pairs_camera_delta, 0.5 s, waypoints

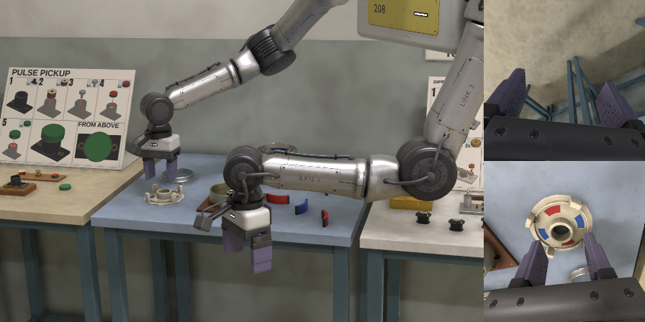R -207 34 2063, 3 95 30, -94 -7 35, 50. L 10 179 1523, 3 95 30, -49 -25 84, 94. Camera 710, -3 -95 -30

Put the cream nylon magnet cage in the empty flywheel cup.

R: position x=+6 y=+43 z=+10 rotation rx=+0.0 ry=+0.1 rz=+0.0 | L: position x=+0 y=+0 z=+0 rotation rx=+0.0 ry=-0.1 rz=+0.0
